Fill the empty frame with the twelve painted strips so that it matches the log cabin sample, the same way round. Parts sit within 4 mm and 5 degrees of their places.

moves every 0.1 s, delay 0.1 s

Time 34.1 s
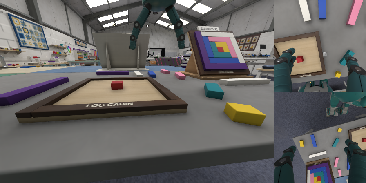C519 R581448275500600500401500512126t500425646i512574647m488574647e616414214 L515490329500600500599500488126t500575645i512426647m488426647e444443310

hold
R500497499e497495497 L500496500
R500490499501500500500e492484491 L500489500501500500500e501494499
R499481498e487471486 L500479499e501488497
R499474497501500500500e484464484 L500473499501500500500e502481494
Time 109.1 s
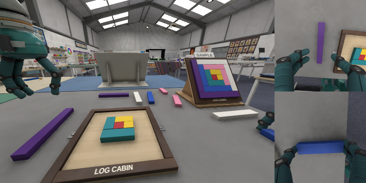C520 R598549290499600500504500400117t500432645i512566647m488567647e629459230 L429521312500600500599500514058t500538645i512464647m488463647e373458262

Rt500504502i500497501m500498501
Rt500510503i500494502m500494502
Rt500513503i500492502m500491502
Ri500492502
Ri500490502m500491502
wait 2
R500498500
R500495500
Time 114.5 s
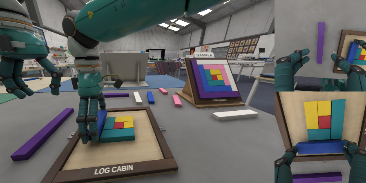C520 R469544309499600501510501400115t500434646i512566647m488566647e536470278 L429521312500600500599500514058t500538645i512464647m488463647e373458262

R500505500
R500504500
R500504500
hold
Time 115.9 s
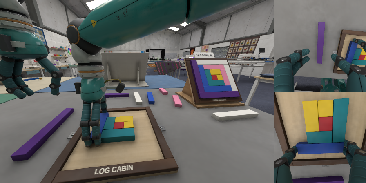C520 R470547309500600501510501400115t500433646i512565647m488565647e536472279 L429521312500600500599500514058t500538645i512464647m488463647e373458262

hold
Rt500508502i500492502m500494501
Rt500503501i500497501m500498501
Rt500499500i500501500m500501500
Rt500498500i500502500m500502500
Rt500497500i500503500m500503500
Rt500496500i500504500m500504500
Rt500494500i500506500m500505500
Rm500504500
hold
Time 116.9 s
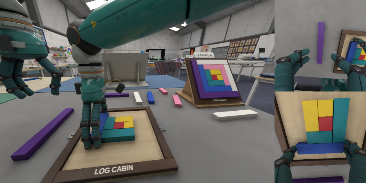C520 R470547309500600500510501400126t500428645i512571647m488571647e536472279 L429521312500600500599500514058t500538645i512464647m488463647e374458262

Ri500501500m500501500
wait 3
R500496500
R500492500
R500488500
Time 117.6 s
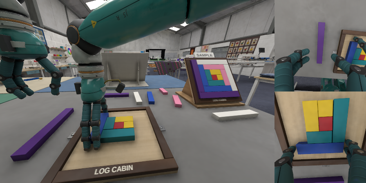C520 R470547309500600501510501400126t500425645i512574647m488574647e536472279 L429521312500600500599500514058t500538645i512464647m488463647e373458262

R500487500
R501488500
R500491500
R500495501
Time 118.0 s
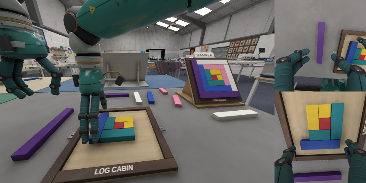C520 R470541309500600501510501400126t500425645i512574647m488574647e537469279 L429521312500600500599500514058t500538645i512464647m488463647e373458262

hold
R500500500
hold
Rt500505500i500496500m500496499
R503498500t500506500i500495500
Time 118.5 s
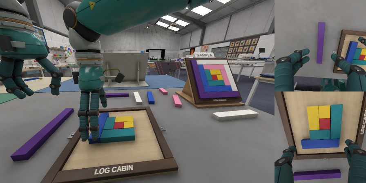C520 R470540310500600501510501400126t500425645i512574647m488573647e537468279 L429521312500600500599500514058t500538645i512464647m488463647e373458262

R506494500500501499500m500496500
R511487499500503499500t500504500i500496500m500496500
R518481498500505499500i500498500m500498500
R530481496499505499500t500503502i500498501m500497501
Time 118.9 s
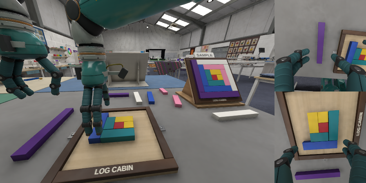C520 R474536309501600501507501400119t500432645i512568647m488568647e540466279 L429521312500600500599499514058t500538645i512464647m488463647e374458262

R540485494499505499500t500501500i500498500m500498500
R546490493499506499500t500502501
R549493494499506499500t500506501i500495501m500495501
R550496495499505499500t500500499i500499499m500500499
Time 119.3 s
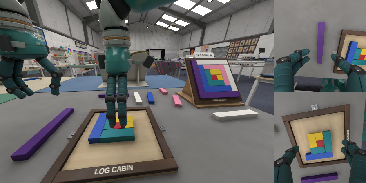C520 R491530306502600500498500400114t500434646i512565647m488565647e557460280 L429521312500600500599499514058t500538645i512464647m488463647e373458262

R550497496499505499500t500502500i500498500m500498500
R551498496500506499500t500497499i500502499m500502499
R552499495500506498500i500502500
R552498494499505498500
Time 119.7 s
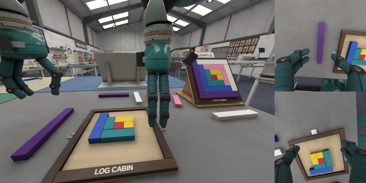C520 R514529304503600500490500401112t500435646i512564647m488564647e578457276 L429521312501600500599499514058t500538645i512464647m488463647e373458262

R551496494499505499500
R550497494499506499500
R550498493500506498500e536493476
R549499493500505498500
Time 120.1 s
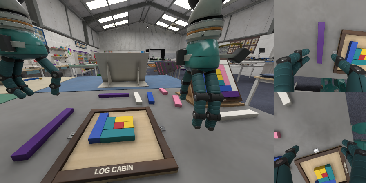C520 R536528301504600499481500402114t500434646i512566647m488565647e596455268 L429521312501600500599499514058t500538645i512464647m488463647e373458262

R545499494500505499500
R538501496499505499500
R530500498499505499500
R520500498500504499500
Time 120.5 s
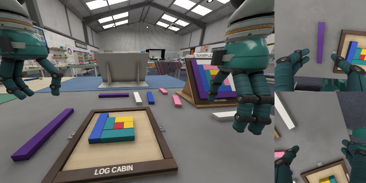C520 R555528299506600499474500403114t500434646i512566647m488565647e609454257 L429521312500600500599500514058t500538645i512464647m488463647e373459262

R512500499500502499500
R506500500500501499500
hold
hold
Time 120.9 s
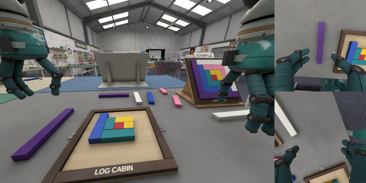C520 R560528299507600498471501404114t500434646i512566647m488565647e613454254 L429521312500600500599500514058t500538645i512464647m488463647e374458262

hold
B500500503
B502500512
B504499525
B506499538
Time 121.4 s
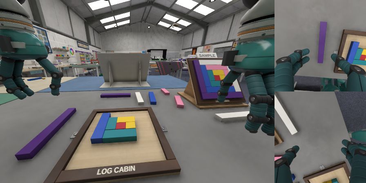C520 R560530298507600499472501404114t500434646i512566647m488565647e614456253 L429523310500600501599500516058t500538645i512464647m488463647e375461260

B508499549
B509498558
B510498565
B511499571
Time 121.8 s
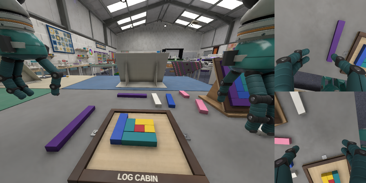C520 R558530302507600499474500403114t500434646i512566647m488565647e614456255 L427524311500600501598499518058t500538645i512464647m488463647e375461261

B511499574
B511498575
B511498574
B510498569
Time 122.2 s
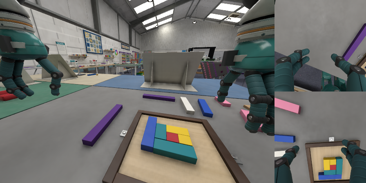C519 R559528301507600499474500403114t500434646i512566647m488565647e615454254 L428521310501600501598499518058t500538645i512464647m488463647e375458261

B509499562
B508499553
B507499543
B505499531
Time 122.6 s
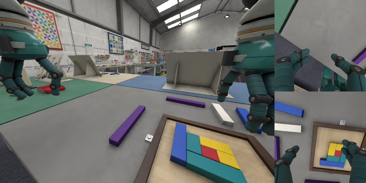C520 R558527300507600498473500404114t500434646i512566647m488565647e614453255 L428521310501600501599499517058t500538645i512464647m488463647e374458260

B503499519
hold
hold
R503500500 B500500500
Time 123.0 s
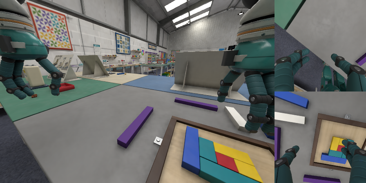C519 R558527300507600498471500404114t500434646i512566647m488565647e611453255 L428521313501600500599499515058t500538645i512464647m488463647e372458263

R507500502500501500500
R513501504500502499500
R520502505499503499500
R528503507499503499500
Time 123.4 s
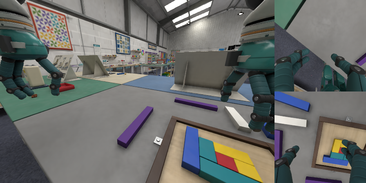C519 R562527301508600498469501405114t500434646i512566647m488565647e612453254 L428521313500600500599500515058t500538645i512464647m488463647e372458263

R535503509500503499500
R541503511500503499500
R544503512499503499500
R544503511499503499500
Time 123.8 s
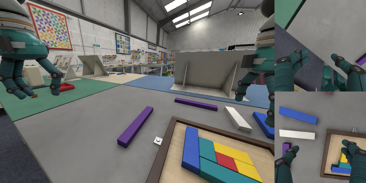C519 R579529305509600497465500406114t500434646i512566647m488565647e617454249 L428521313500600500599499515058t500538645i512464647m488463647e372458263

R544503510500503499500
R544503510500503498500
R543504510500504498500e503500495
R543504511500504499500
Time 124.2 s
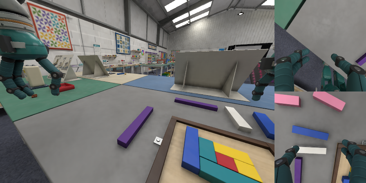C519 R598530310510599495460499408114t500434646i512566647m488565647e620456245 L428521313500600500599500515058t500538645i512464647m488463647e372458263

R542504512500503499500
R542507511500503498500
R543507510500503498500
R544508510500503498500
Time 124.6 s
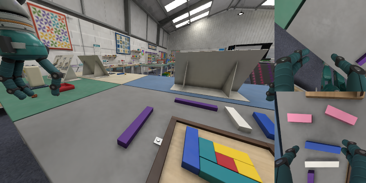C519 R617533315511599494455500410114t500434646i512566647m488565647e620458245 L428521313500600500599500515058t500538645i512464647m488463647e372458263

R542511510500503498500
R538514509500503499500
R534515507500503499500
R527512505500503498500
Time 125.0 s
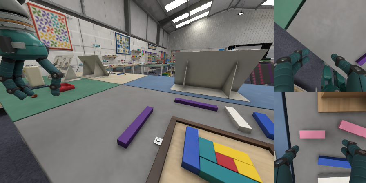C519 R635538318512599493451499413114t500434646i512566647m488565647e618464249 L428521313500600500599500515058t500538645i512464647m488463647e372458263

R521510503500503498500
R513506502
R508504502500501499500
hold
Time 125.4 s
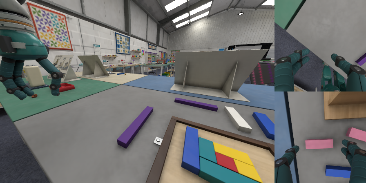C519 R643541320513599492448500414114t500434646i512566647m488565647e615469253 L428521313500600500599500515058t500538645i512464647m488463647e372458263

hold
hold
R500500500
R500502500
R500505500
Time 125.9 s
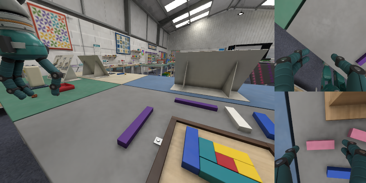C519 R644542320514599492448500415114t500434646i512566647m488565647e615469254 L428521313500600500599500515058t500538645i512464647m488463647e372458263

R500506500
R500505500
R500505500
R500505500
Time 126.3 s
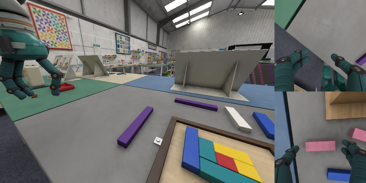C519 R644544320514599492448500415114t500434646i512566647m488565647e615471254 L428521313500600500599500515058t500538645i512464647m488463647e372458263

R500506499
R500506499
R501505500
R500504500
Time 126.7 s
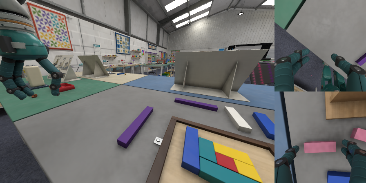C519 R644547320514599492448500415114t500434646i512566647m488565647e614472255 L428521313500600500599500515058t500538645i512464647m488463647e372458263

R500504500
R500504500
R500503501
hold
